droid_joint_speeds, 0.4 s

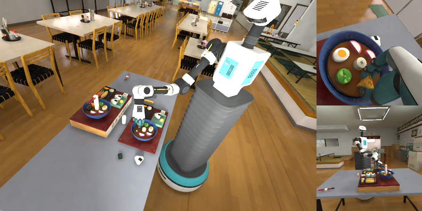R joints 31 0 69 35 -86 -67, 540 -129 856, -1 1 -100, 36 93 1, 17, tips 14 28 124, 24 55 126, 6 64 125, -10 43 56, -22 42 50. Torso joints 439. Base. Camera 888 451 1602, -48 -60 -64, -85 50 17

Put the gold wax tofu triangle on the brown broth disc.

[-0.06, 0.00, 0.01, -0.01, 0.13, 0.09, 0.98, 0.000, 0.000, 0.000, 0.000, 0.000, 0.000, 0.000, 0.000, 0.000, 0.000, 0.000, 0.000, 0.000, 0.000, 0.000, 0.000, 0.000, 0.000, 0.000]
